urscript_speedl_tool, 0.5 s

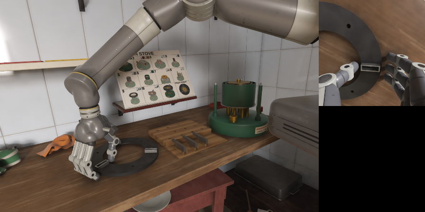R -221 330 532, 2 100 3, -55 4 -83, 67, tips 0 -46 176, 30 44 178, 0 44 178, -30 44 178. Base. Camera 355, -2 25 97, 100 6 0

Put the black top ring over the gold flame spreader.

speedl(in_tool([0.001, -0.001, 0.002, 0.00, 0.00, 0.00]), a=5)
rq_move(176)
set_thumb([0.000, 0.029, -0.003])
set_index([0.000, -0.018, -0.001])
set_middle([0.000, -0.019, -0.001])
set_ring([0.000, -0.019, -0.001])
set_base([0.000, 0.000, 0.000])
